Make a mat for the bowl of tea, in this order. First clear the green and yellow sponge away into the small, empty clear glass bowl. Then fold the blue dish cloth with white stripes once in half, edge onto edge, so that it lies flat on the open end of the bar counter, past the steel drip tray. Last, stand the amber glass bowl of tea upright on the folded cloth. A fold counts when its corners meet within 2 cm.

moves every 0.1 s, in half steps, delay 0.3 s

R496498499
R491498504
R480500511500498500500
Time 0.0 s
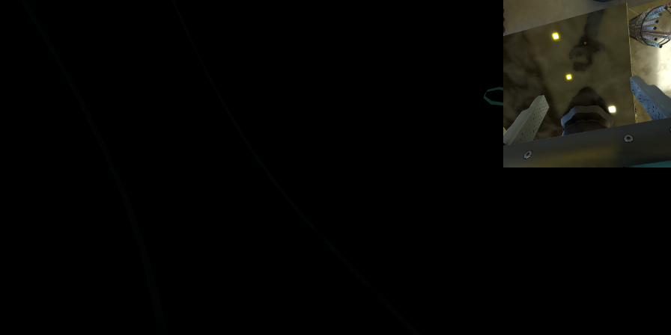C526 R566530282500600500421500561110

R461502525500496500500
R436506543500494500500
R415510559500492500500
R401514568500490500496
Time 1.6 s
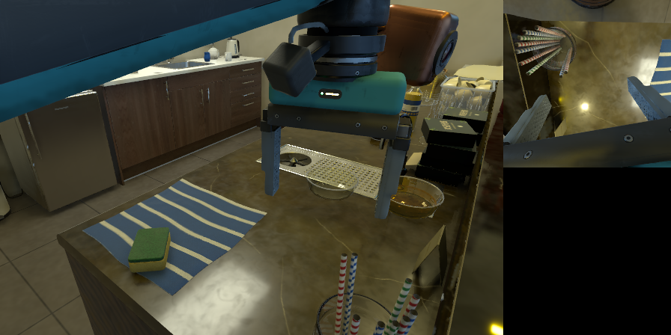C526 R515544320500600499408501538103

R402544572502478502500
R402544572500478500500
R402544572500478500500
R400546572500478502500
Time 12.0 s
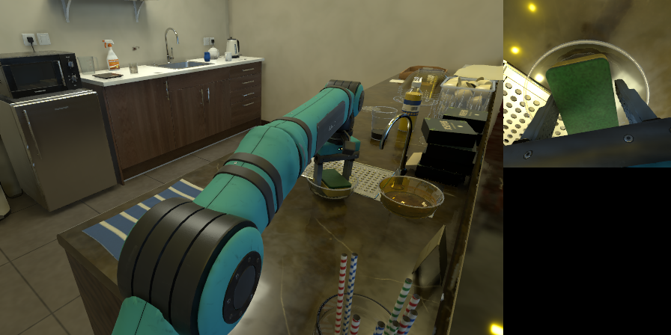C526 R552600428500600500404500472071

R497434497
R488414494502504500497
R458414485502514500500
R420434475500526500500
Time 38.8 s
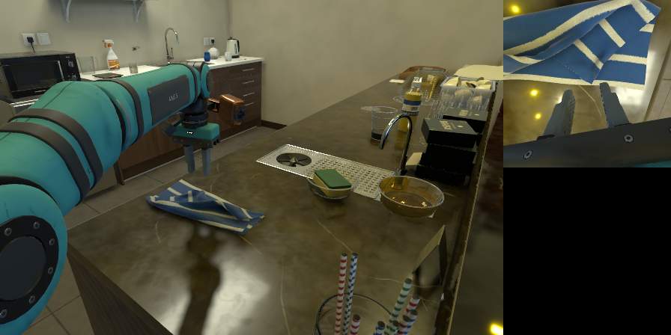C526 R464590426500600500406500535034

hold
R499506496
R499516496500500500504
R499530494
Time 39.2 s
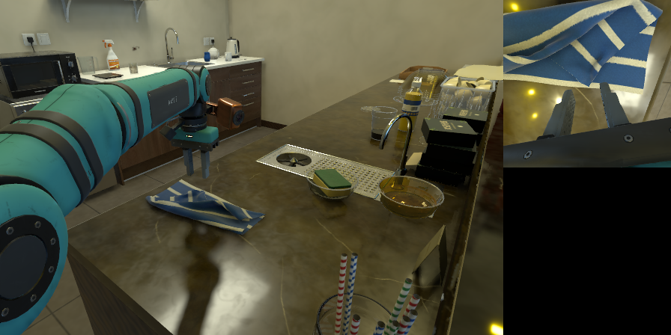C526 R463591427500600500406500533034

R499540494
R501548494
R501548496
R501540496
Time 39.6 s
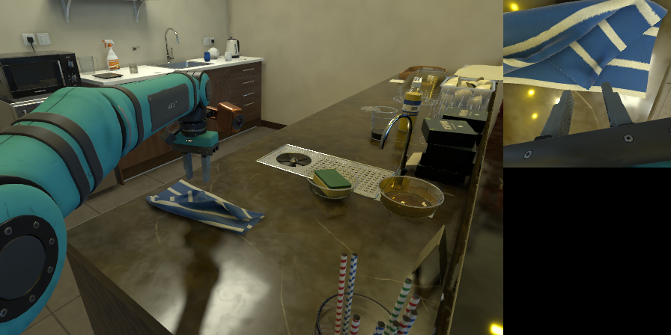C526 R463595426500600500406500533038

R500528498
R500514498
hold
hold
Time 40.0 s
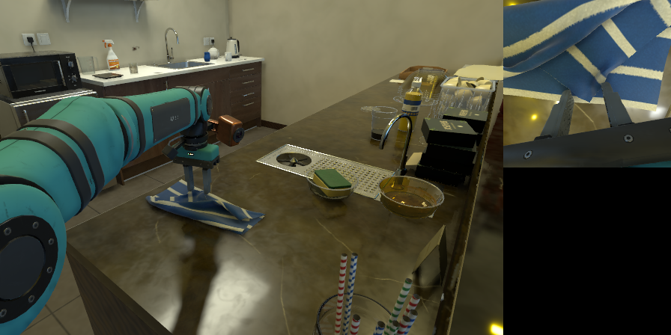C526 R463603426500600500406500533038

R501498496502500500490
R501498496502500500490
R499496496500500500490
R500496498500500500490
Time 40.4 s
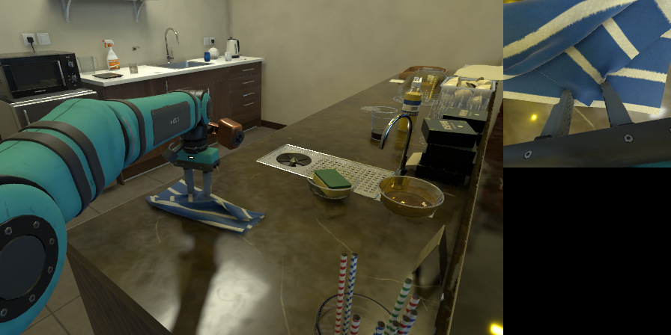C526 R463605426500600500406500533038

R500496498500500500490
R502496498500500500491
R502496498500500500492
R500498498500500500495
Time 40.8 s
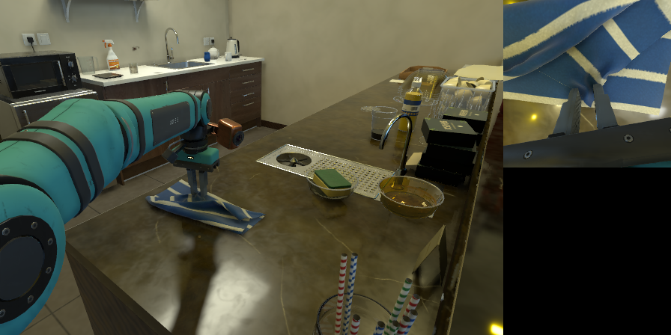C526 R463605426500600500406500533017

R500498498
hold
hold
hold
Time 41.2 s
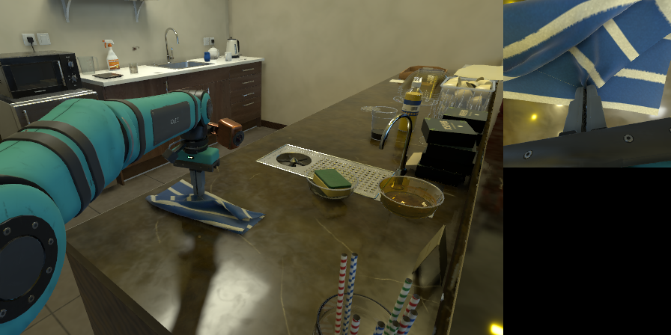C526 R463605426500600500406500533002

hold
hold
hold
hold
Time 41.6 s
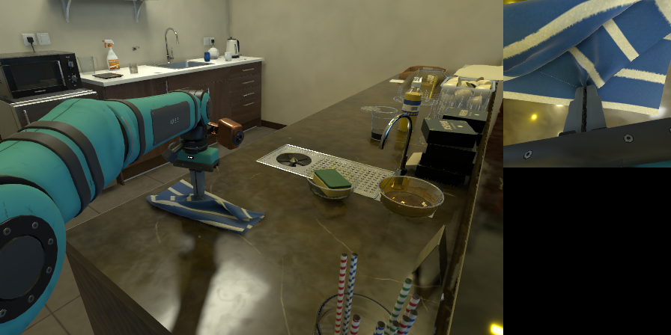C526 R463605426500600500406500533002

hold
hold
hold
hold
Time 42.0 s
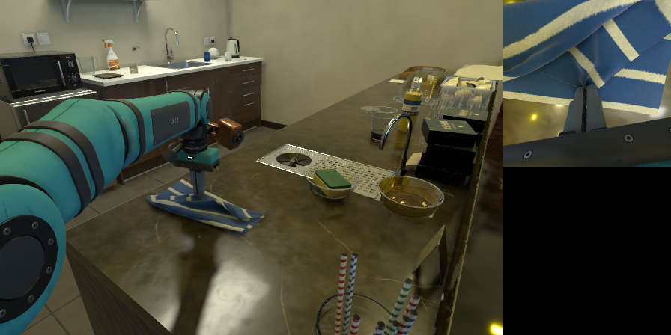C526 R463605426500600500406500533002

hold
hold
hold
hold
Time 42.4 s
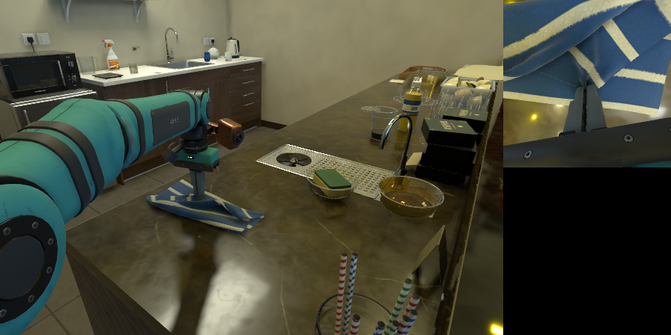C526 R463605426500600500406500533002

hold
hold
hold
hold
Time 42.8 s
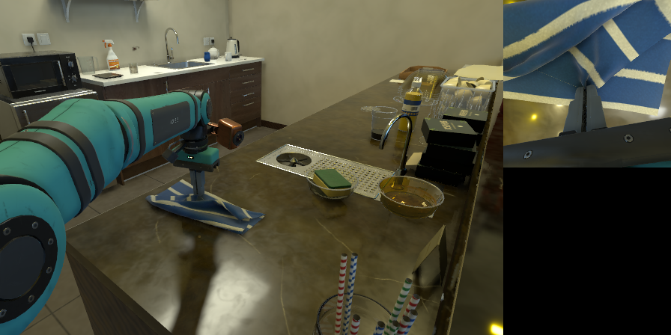C526 R463605426500600500406500533002

hold
hold
hold
hold
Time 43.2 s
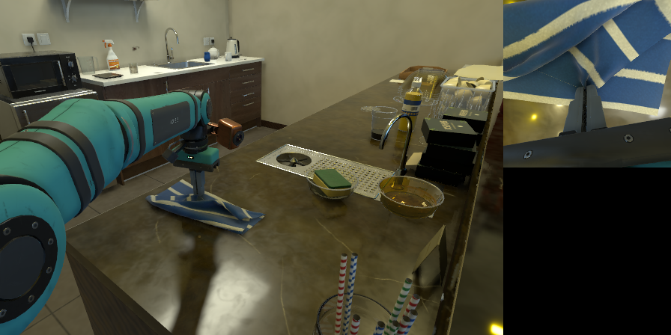C526 R463605426500600500406500533002

hold
hold
hold
hold
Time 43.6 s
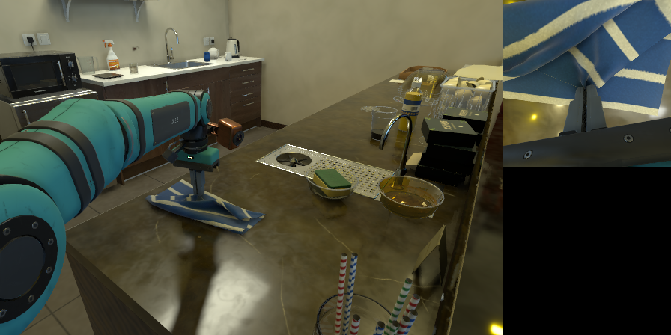C526 R463605426500600500406500533002

hold
hold
hold
hold
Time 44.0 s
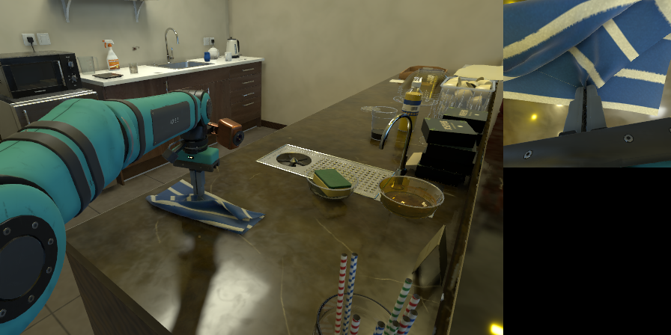C526 R463605426500600500406500533002

hold
hold
hold
hold
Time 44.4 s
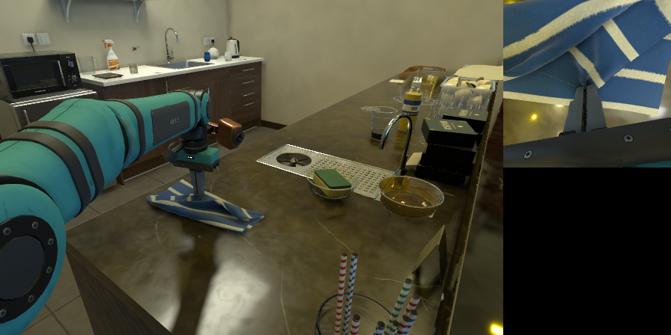C526 R463605426500600500406500533002

hold
hold
hold
hold
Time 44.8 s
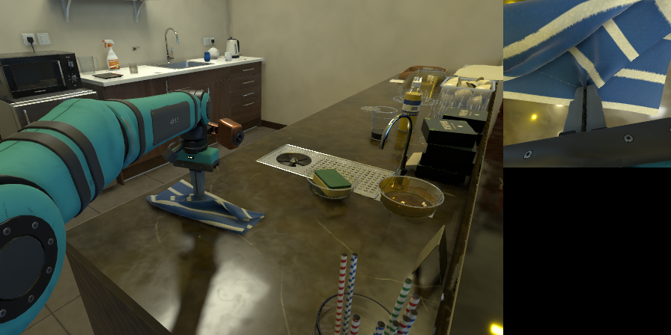C526 R463605426500600500406500533002

hold
hold
hold
hold
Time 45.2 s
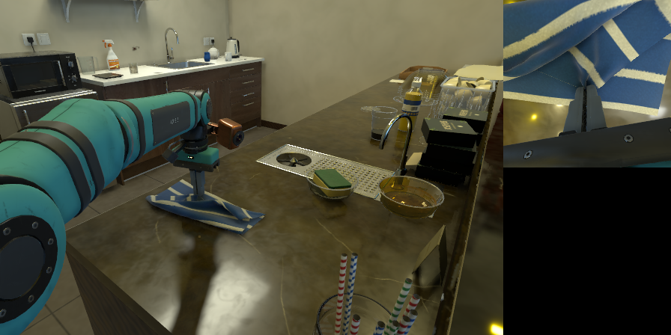C526 R463605426500600500406500533002

R498484500500498500500
R495468505500494500500
R488442517500486500500
R480426527500478500500
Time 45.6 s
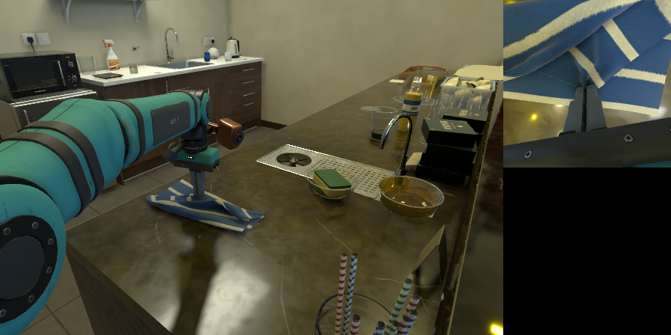C526 R463605426500600500406500533002

R470430538500468500500
R465450543500460500500
R464476541500456500500
R467496536500458500500
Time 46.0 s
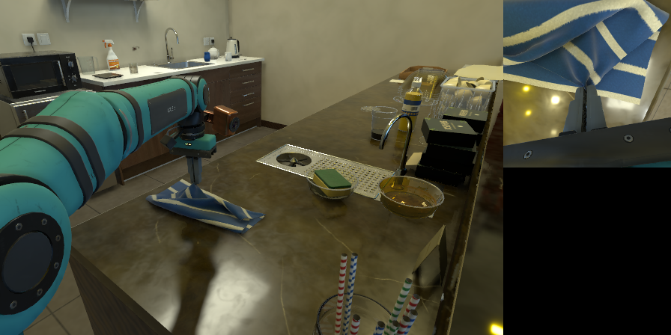C526 R460596430500600500403500524002

R473504527502468500500
R481508517502478502500
R492502508
hold
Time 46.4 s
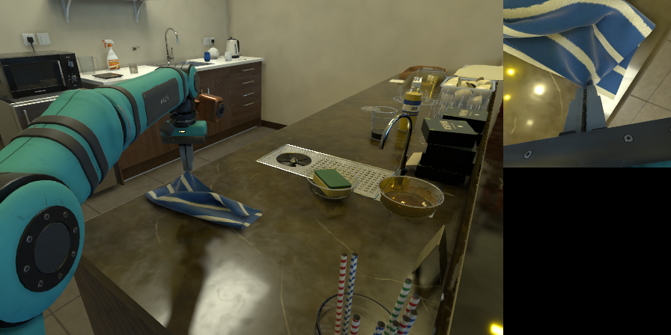C526 R454592437501600500400501499002

hold
R500498498500500500500
hold
hold
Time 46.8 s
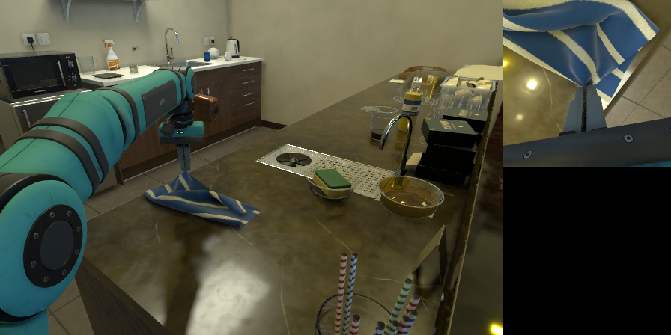C526 R453593439500600501400500492002

R500508498
R500520500
R499536504
R497546507
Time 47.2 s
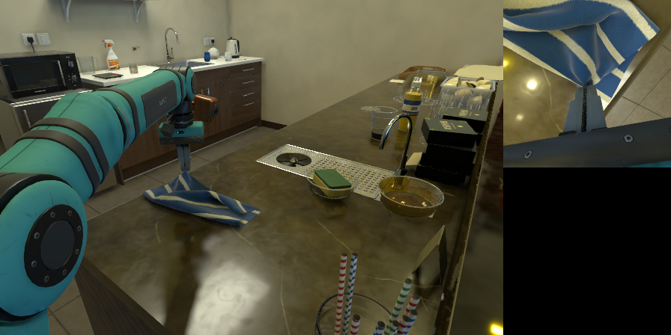C526 R453593439500600500400500492002

R497546507
R497538505500500500522
R498520502
hold
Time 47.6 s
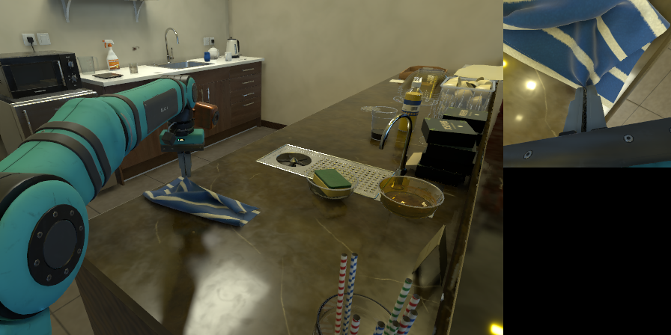C526 R452600440500600500400500492002

hold
hold
hold
R501484496
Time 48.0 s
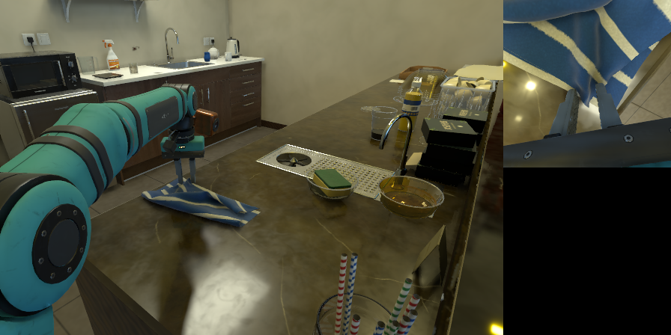C526 R452604441500600500400500492024

R501470496
R505442493500498500500
R513424485500494500505
R539428462500482500500
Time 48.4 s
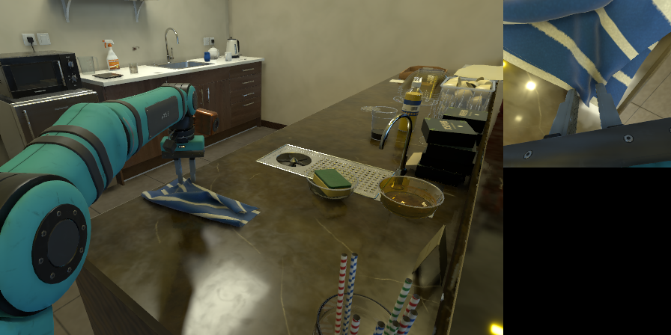C526 R452603441500600500400500492024

R566450438500470500504
R588476418500462500500
R592490411500458500504
R594496411500456500500
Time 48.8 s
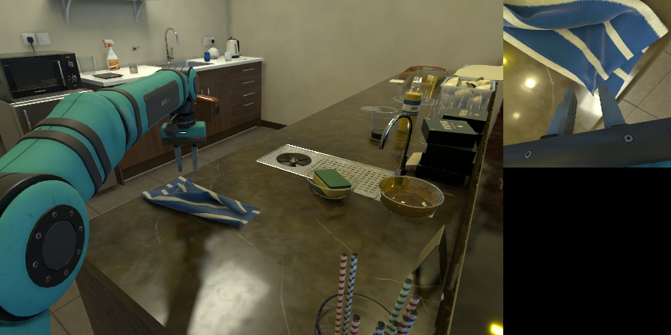C526 R456592438500600500401500486034

R594498411500456500505
R594498411500458500500
R594500411500458500503
R587502416500460498500
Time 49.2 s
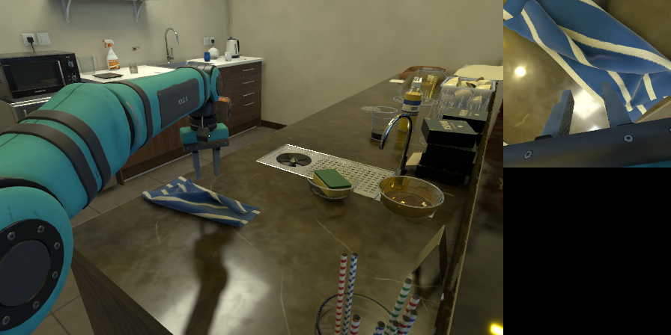C526 R472591423500600500408500461043

R578508427500464498500
R553514447500476498500
R534520468500486500500
R513516485
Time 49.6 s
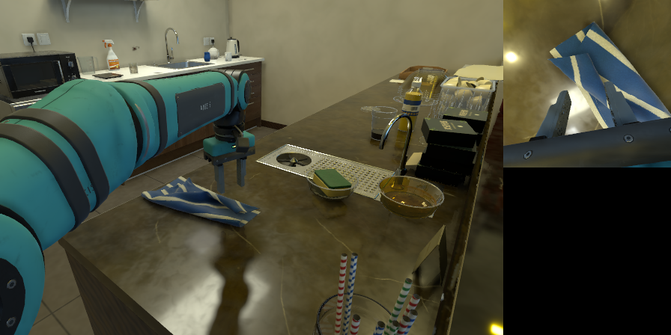C526 R488591408500600501420500440045

hold
hold
hold
R502506498
